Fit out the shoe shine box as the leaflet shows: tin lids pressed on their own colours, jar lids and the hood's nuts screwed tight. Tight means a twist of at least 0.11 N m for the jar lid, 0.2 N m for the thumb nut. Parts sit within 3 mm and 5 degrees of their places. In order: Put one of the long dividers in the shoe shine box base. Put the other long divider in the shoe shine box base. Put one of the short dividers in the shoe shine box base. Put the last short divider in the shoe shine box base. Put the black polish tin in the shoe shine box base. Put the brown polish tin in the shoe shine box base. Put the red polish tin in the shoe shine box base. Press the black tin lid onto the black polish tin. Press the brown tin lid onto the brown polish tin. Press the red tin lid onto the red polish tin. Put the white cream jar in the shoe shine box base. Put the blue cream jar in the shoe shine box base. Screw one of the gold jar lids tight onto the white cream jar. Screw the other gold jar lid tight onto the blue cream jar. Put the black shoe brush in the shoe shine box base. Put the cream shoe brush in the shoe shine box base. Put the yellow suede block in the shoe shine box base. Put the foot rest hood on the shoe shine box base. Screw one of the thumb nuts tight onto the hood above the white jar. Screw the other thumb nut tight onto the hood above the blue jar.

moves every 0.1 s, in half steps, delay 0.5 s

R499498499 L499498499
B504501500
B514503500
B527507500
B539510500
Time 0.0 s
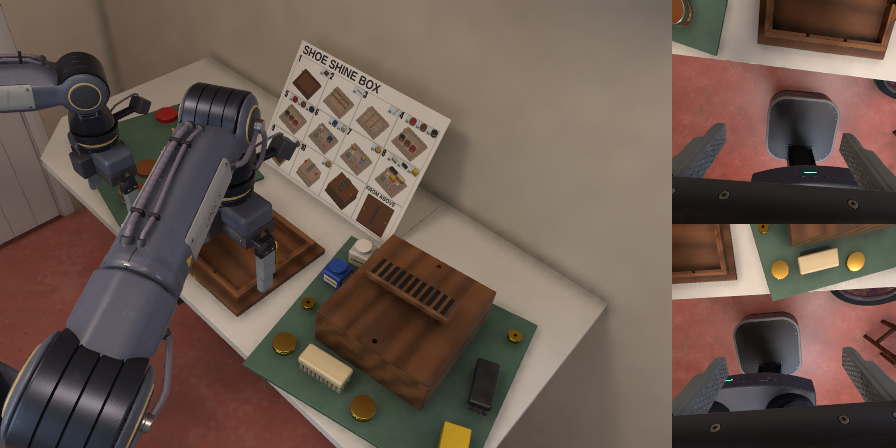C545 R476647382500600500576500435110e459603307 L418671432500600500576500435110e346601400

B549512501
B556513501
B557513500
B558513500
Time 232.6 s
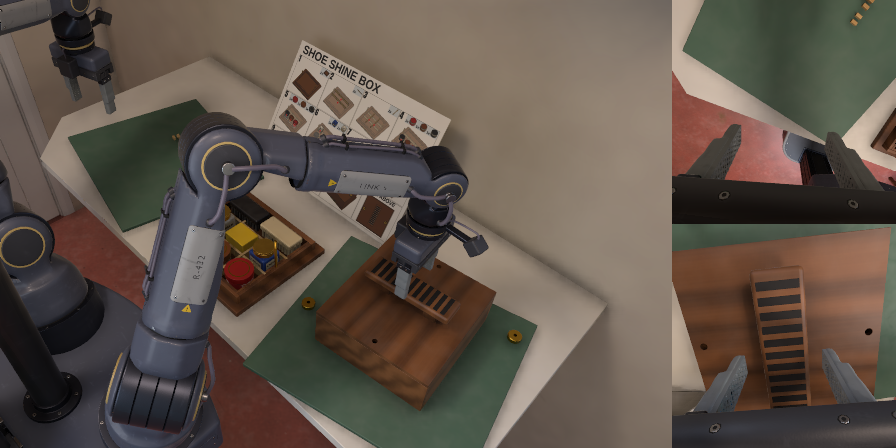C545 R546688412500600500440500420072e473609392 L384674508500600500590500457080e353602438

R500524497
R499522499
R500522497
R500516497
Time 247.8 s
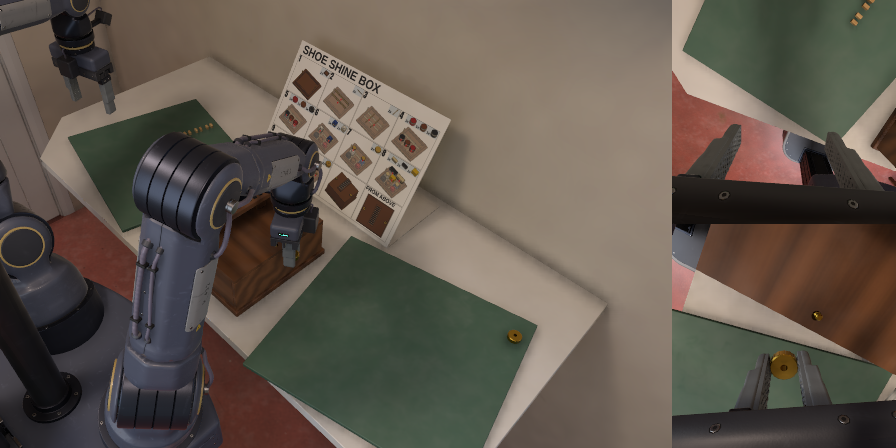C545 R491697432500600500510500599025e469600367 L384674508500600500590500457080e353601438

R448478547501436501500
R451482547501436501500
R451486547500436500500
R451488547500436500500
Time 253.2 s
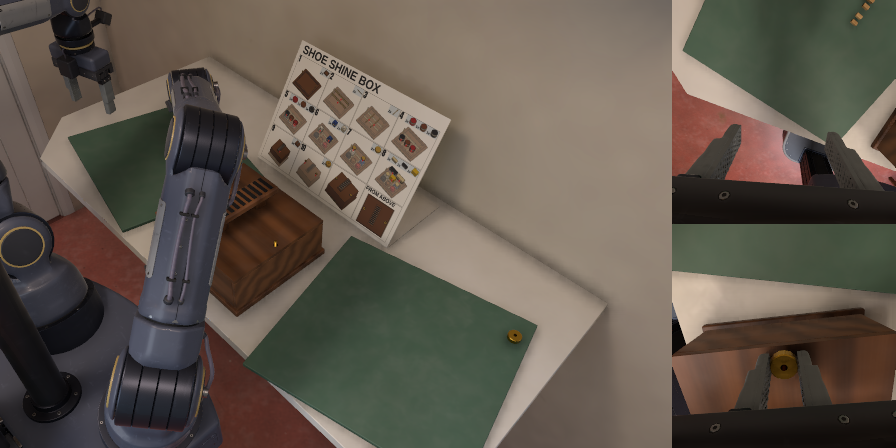C545 R444699477501600500577499564025e465616406 L384674508500600500590500457080e353601438

R499502499500612500500
R499502499500612500500
R500502497500616500500
R500502497501616499500
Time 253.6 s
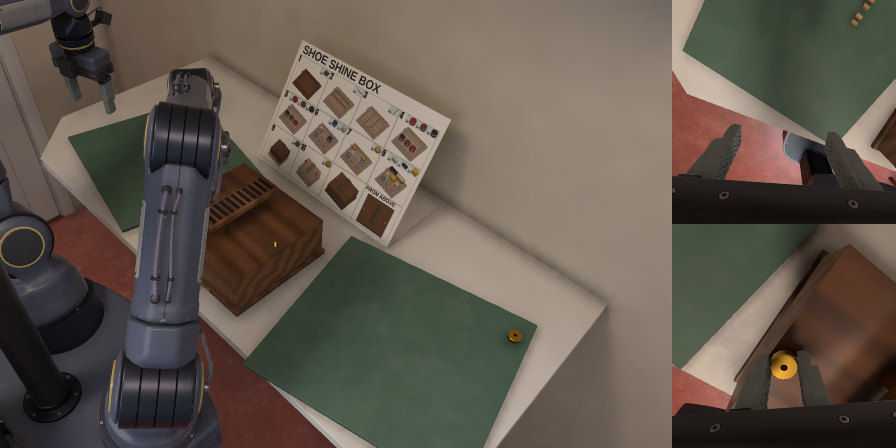C545 R444699477501600499596499472025e456614405 L384674508500600500590500457080e353601438

R500502497500616500500
R501502499500614500500
R501502499500614500500
R500502497500614500500
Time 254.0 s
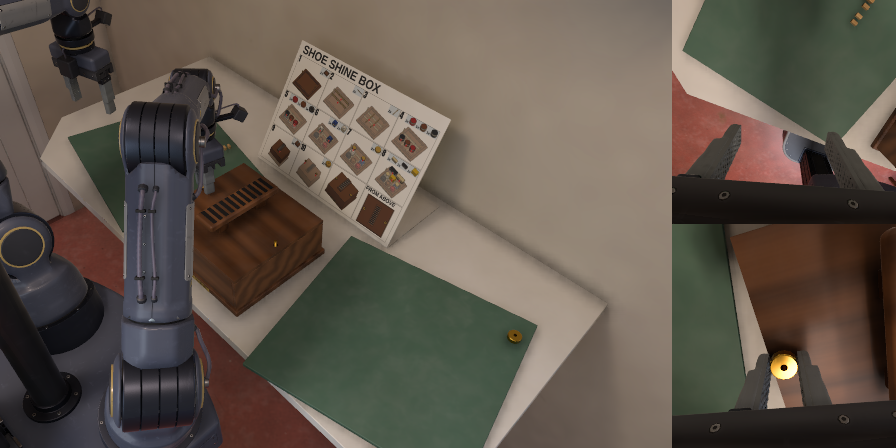C545 R444699477500600499552499415025e451614404 L384674508500600500590500457080e353601438

R500502497501614499500
R500502497500614500500
R500500497500610500500
R500500497500588500500
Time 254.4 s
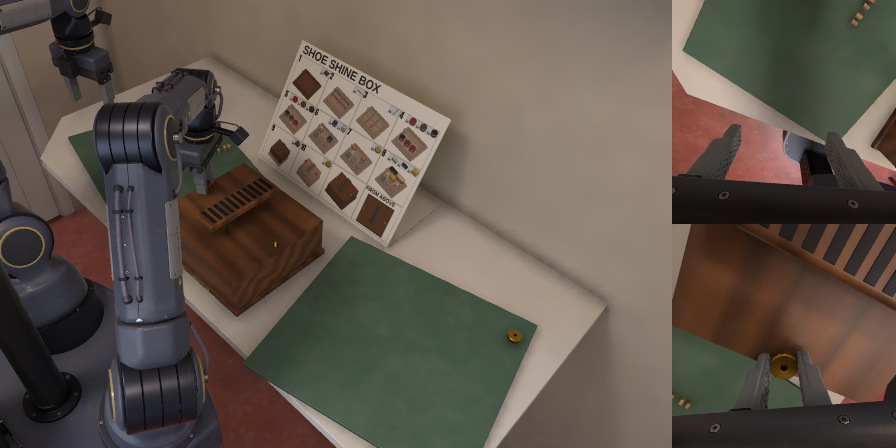C545 R444700477499600499469499405025e444614404 L384674508500600500590500457080e353601438

R500500497500562500500
R499500496500552500500e456516504
R500502494499550499500e422538509
R500500494499540499515e419546512
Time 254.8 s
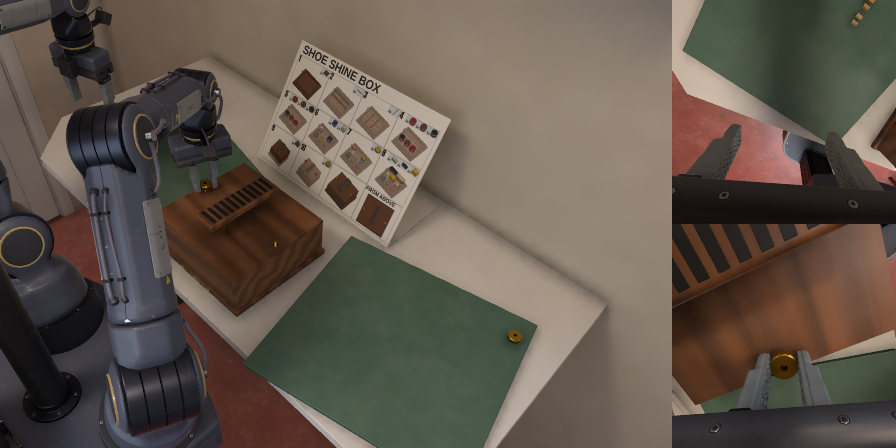C545 R444700477499600500408499462025e436615404 L384674508500600500590500457080e353601438

R499500496500520500510
hold
hold
hold
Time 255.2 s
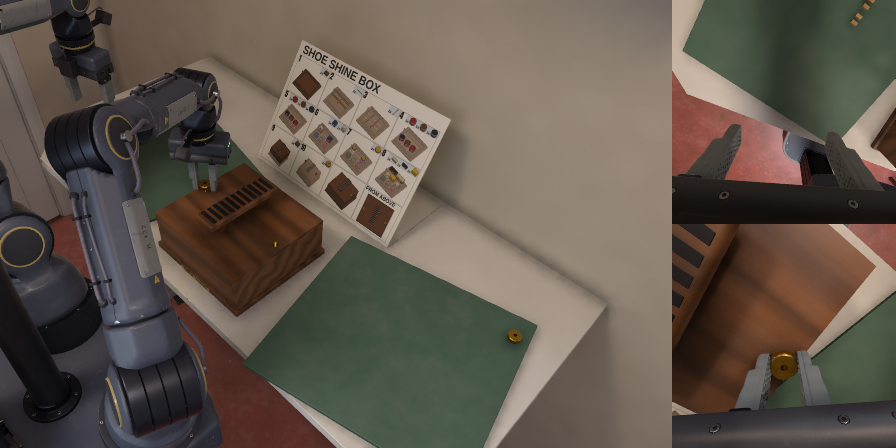C545 R444700477499600501400499509025e428617404 L384674508500600500590500457080e353601438

hold
R503498497500474500500
R504498499499428499500
R501500499500398497500e524488499
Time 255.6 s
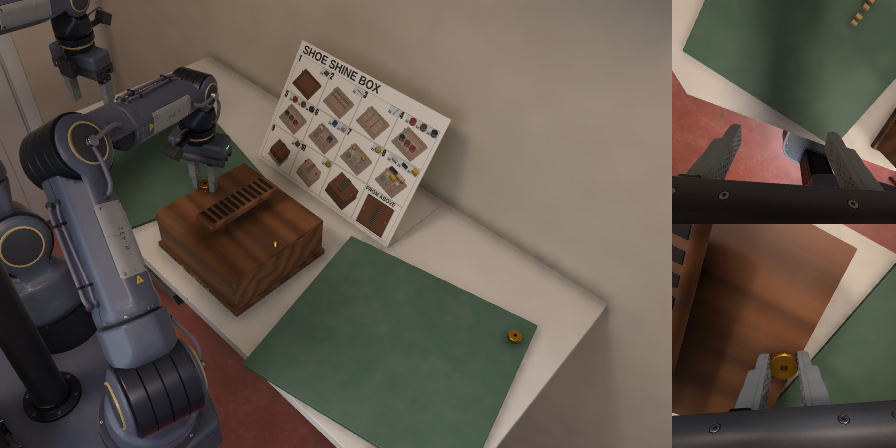C545 R444700477499600501403499523027e418623405 L384674508500600500590500457080e353601438

R500500497500390500500
R500498497500388500500
R500498500501390501500
R500498497500388500500
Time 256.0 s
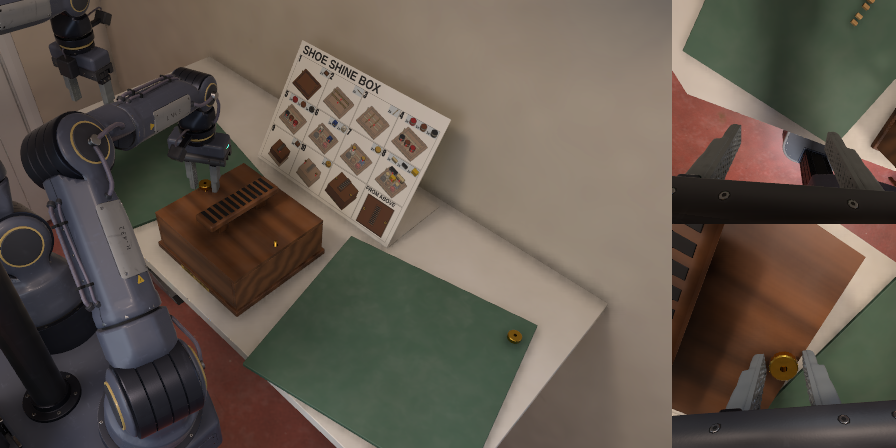C545 R444700477499600500400499508035e419622405 L384674508500600500590500457080e353601438

R501498499500390500500
R500498497500392500500e531490500
R500498497500392500500
R500498497500388500500
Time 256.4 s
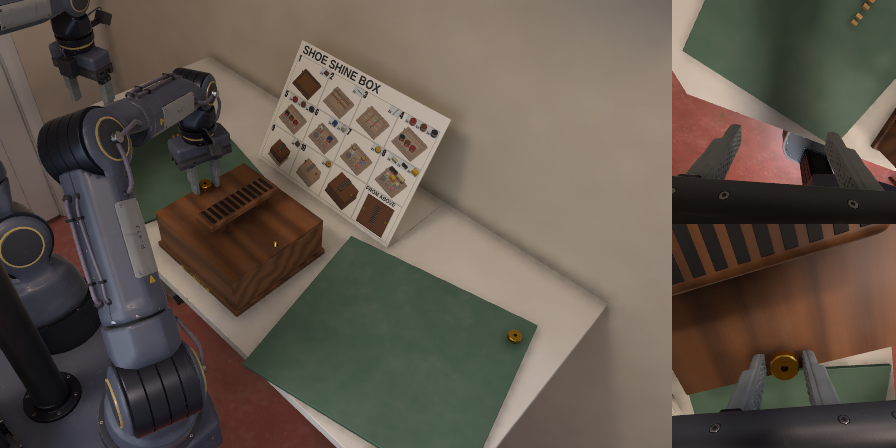C545 R444700477500600500427500431035e426619404 L384674508500600500590500457080e353602438

R501498496500390500500
R499498496500392500500
R499498496500390500500
R500498497500390500500e530498502
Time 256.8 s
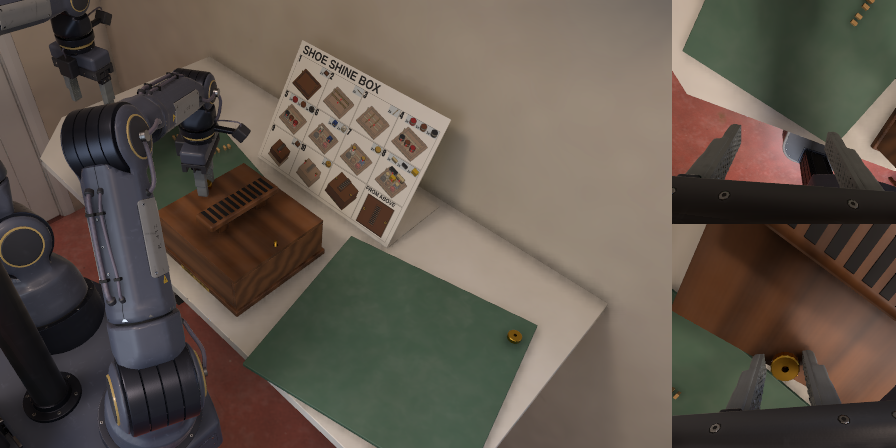C545 R444700477500600499503499400035e434616404 L384674508500600500590500457080e353602438

R500498497500390500500
R500498497500390500500
R500500497500390500500
R500500497500388500500
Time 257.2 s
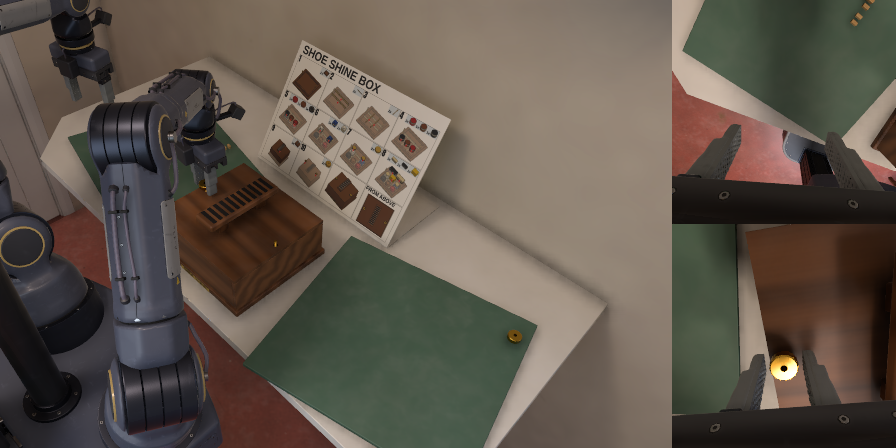C545 R444700477501600500576499436035e442614404 L384674508500600500590500457080e353601438

R500498497500390500500
R501498496500390500500
R500500497500388500500
R500500497500388500500e525508506
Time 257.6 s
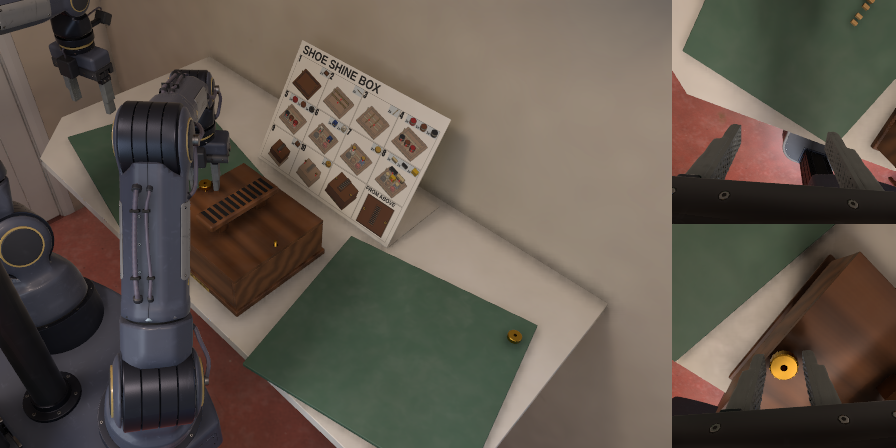C545 R444700477501600500597499525035e451613404 L384674508500600500590500457080e353601438

R500500497500388500500
R500498497500390500500
R500498497500392500500
R499498499500388500500
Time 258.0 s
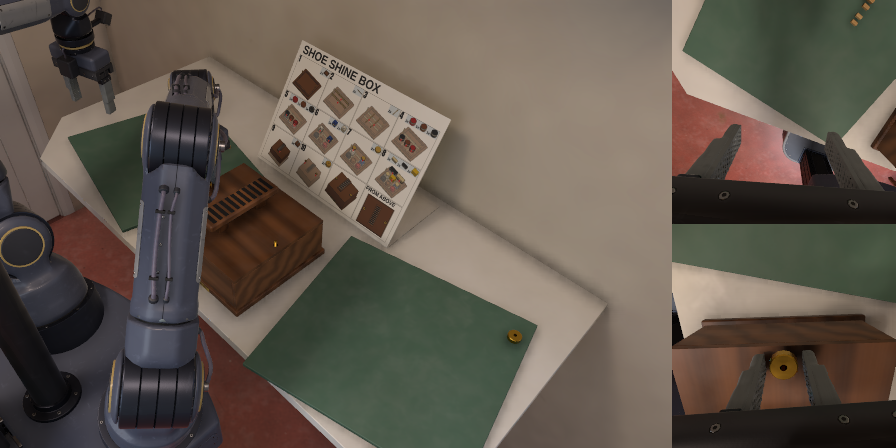C545 R444700477500600501555499583035e458614404 L384674508500600500590500457080e353601438

R499500499500390500500
R501500499500392500500
R501498496501390501500
R501498496501388501500
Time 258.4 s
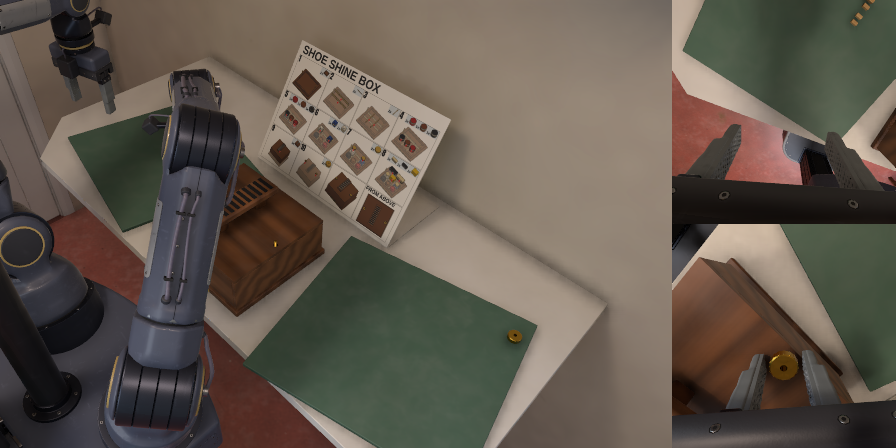C545 R444700477500600500474500597035e464616406 L384674508500600500590500457080e353601438

R501498496500390500500
R501498496500414500465
R500498497500458500500
hold
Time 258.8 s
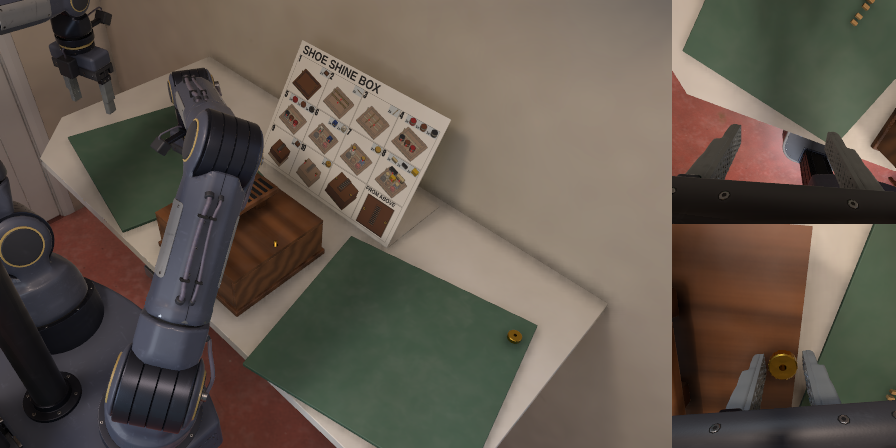C545 R444700478500600500411500545035e470619407 L384674508500600500590500457080e353601438

hold
hold
hold
hold
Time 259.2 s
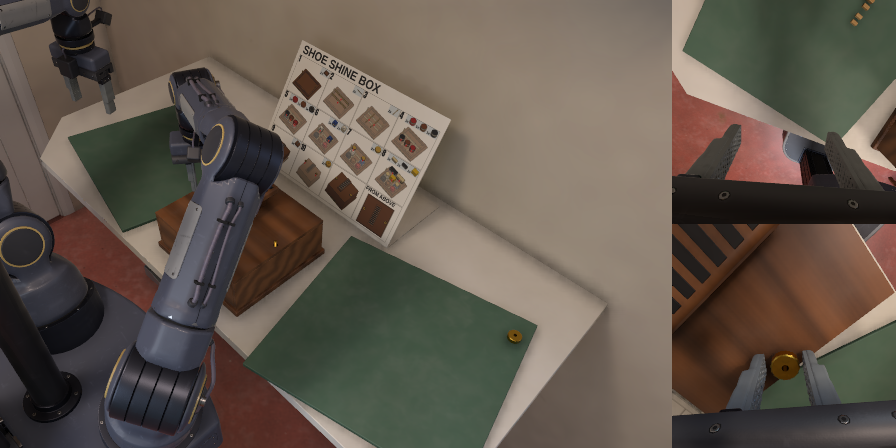C545 R445700477500600500403499478034e476622408 L384674508500600500590500457080e353601438

hold
R501498496501546499500
R501498496501594499500e473482493
R501498496500610500500
R500498497500612500500
R500498497500612500500
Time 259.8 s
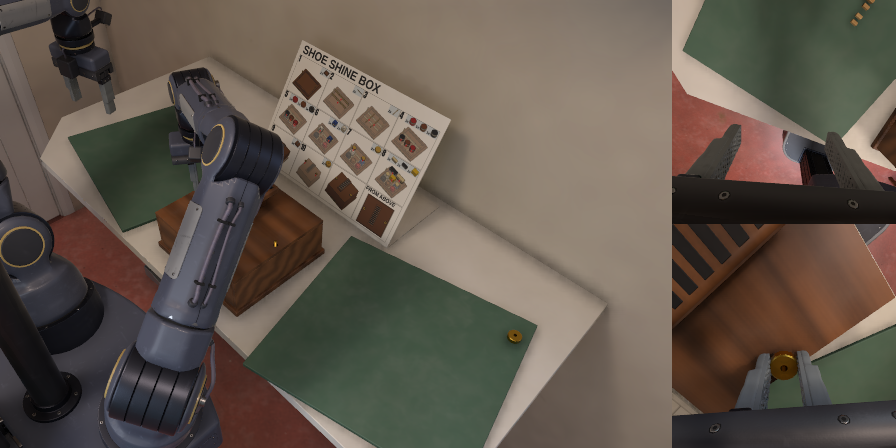C545 R444700477500600499403499476024e477622408 L384674508500600500590500457080e353601438

R500500497500612500500
R501500499500612500500
R503500497500612500500
R503500497500610500500
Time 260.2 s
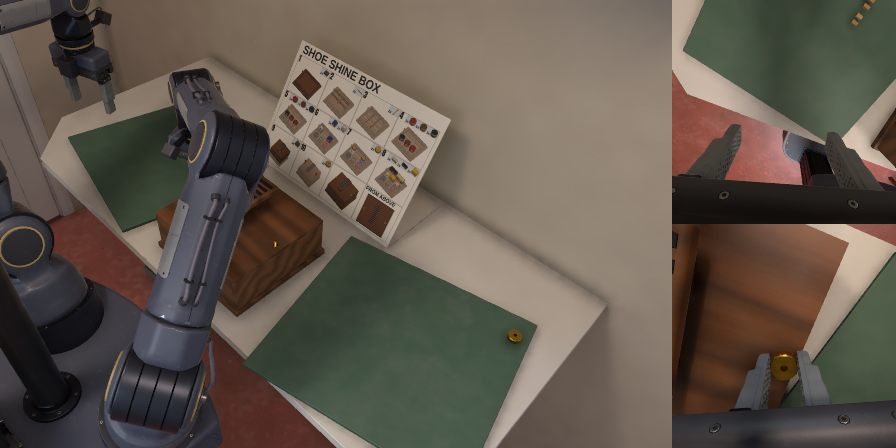C545 R444700477499600500409499541024e473620407 L384674508500600500590500457080e353601438

R500500497499610499500e460490497
R499500499499612499500
R499502499500610500500
R499502499500610500500
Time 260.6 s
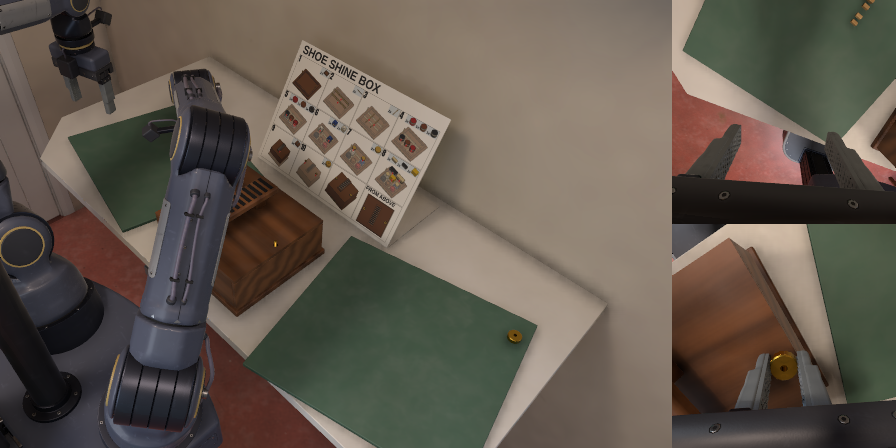C545 R444700477499600500471499596024e467617406 L384674508500600500590500457080e353601438

R499502499500610500500
R500500497500610500500
R500500497500612500500
R500500497500610500500
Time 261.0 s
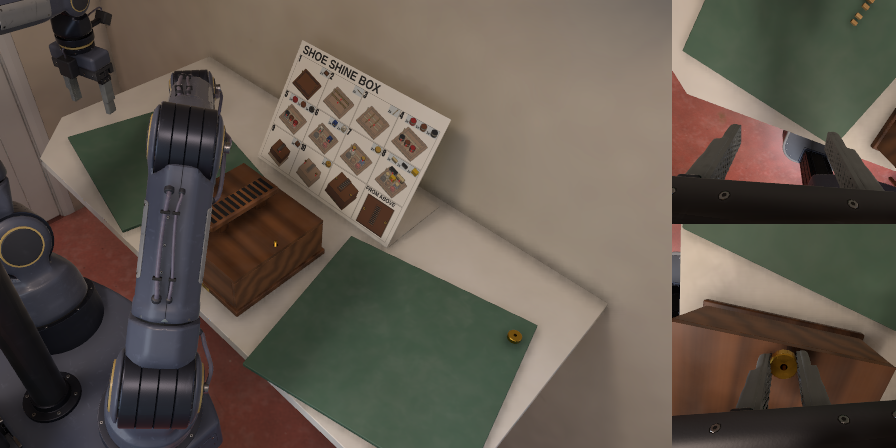C545 R445700477500600500551500586023e459614405 L384674508500600500590500457080e353601438

R501500499500612500500e458502499
R501500499500610500500
R501500499500612500500
R501500499500610500500
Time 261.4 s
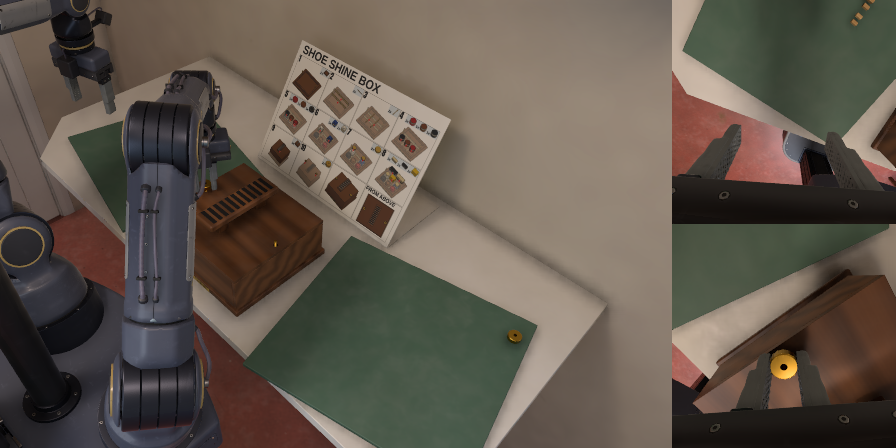C545 R444700477500600500598500519023e452613404 L384674508500600500590500457080e353601438

R501498499500610500500
R503498497500612500500
R503498497500612500500
R503498497500610500500
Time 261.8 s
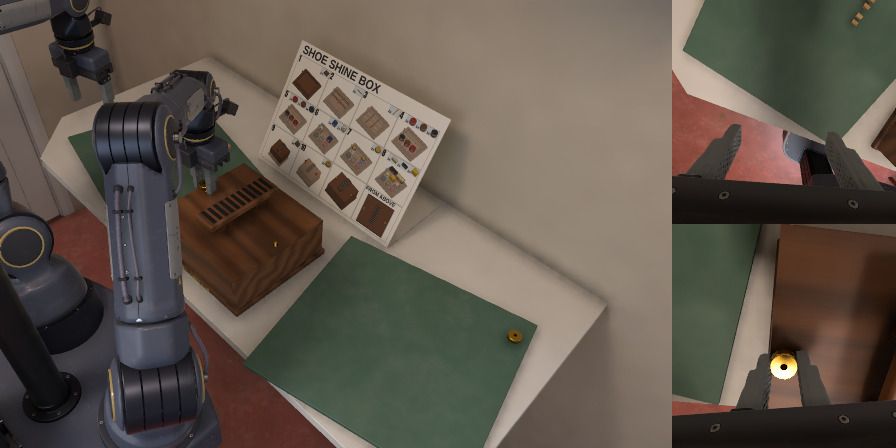C545 R444700477500600500579500439023e444613404 L384674508500600500590500457080e353601438

R503498497500612500500e456516504
R501498496499612499500
R501498496499612499500
R501498496499612499500
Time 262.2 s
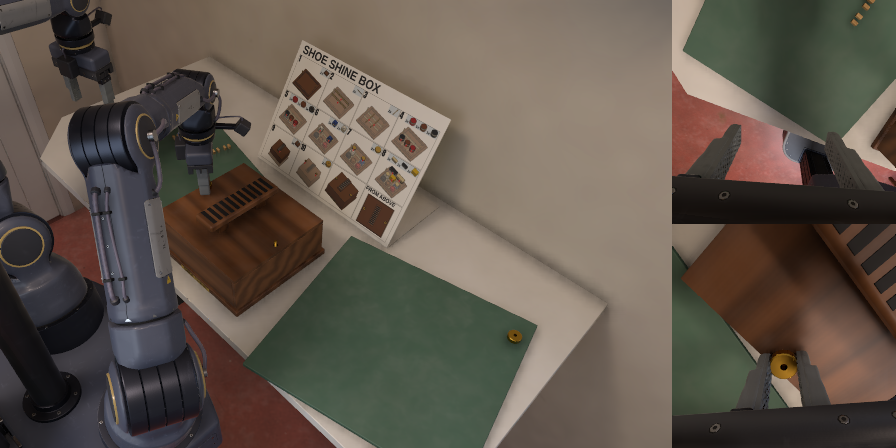C545 R444700477500600500508500400023e436615404 L384674508500600500590500457080e353601438

R501498496499610499500
R500498494499610499500
R500498494500602500515
R500498494500562500512e476518504
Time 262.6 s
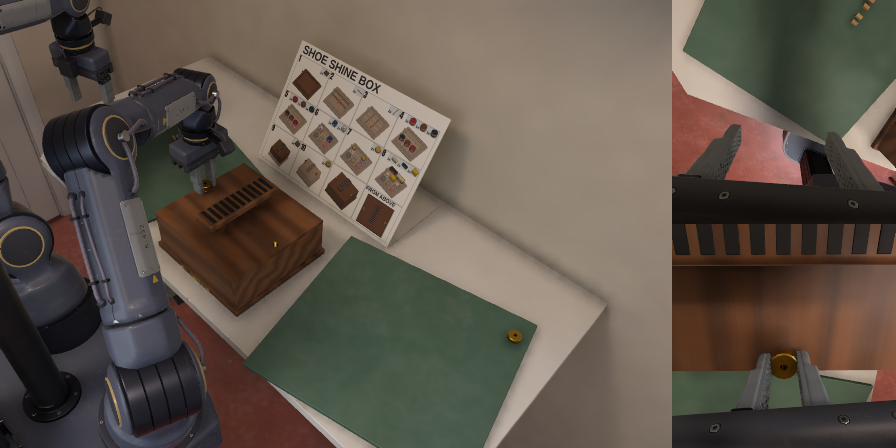C545 R444700478499600500430499429023e428618404 L384674508500600500590500457080e353601438

R499498496499522499500
hold
R499500496500492500500
R501500496500452500500
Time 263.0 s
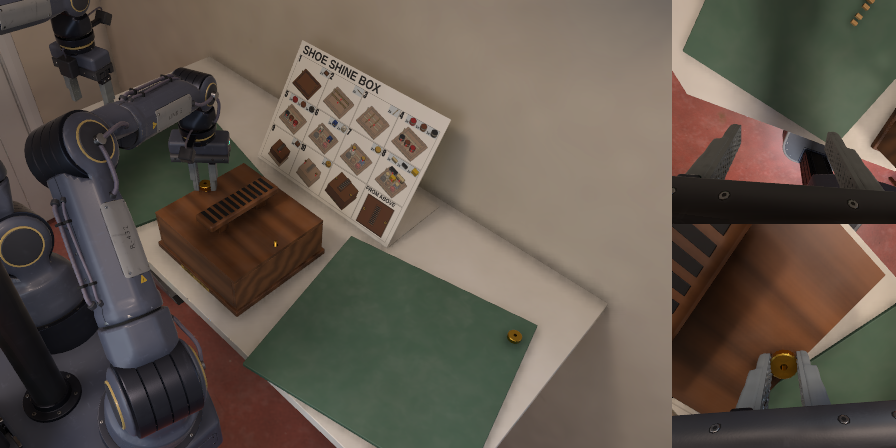C545 R444700478499600500400499504023e421622405 L384674508500600500590500457080e353601438

R501498496500410500500
R500496497500392500500
R500498497500388500500
R500498497500386500500
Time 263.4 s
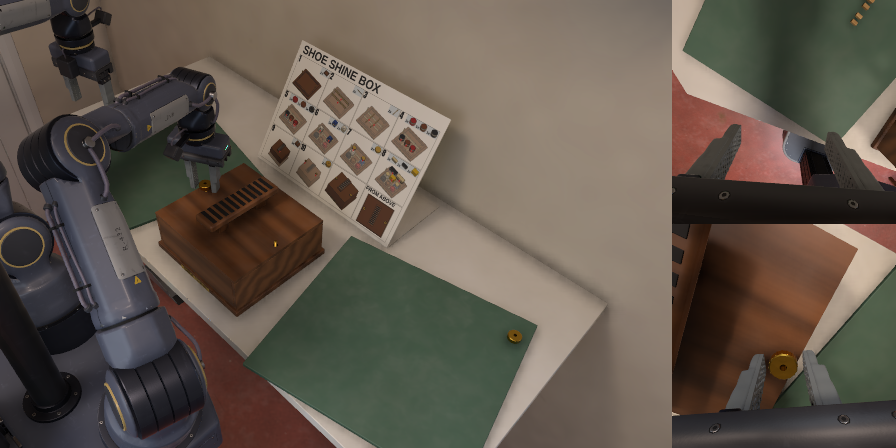C545 R444700477500600500403500522035e417624405 L384674508500600500590500457080e353602437

R500498497500392500500
R500498497500388500500e533486499
R500500497500388500500
R500498497500390500500
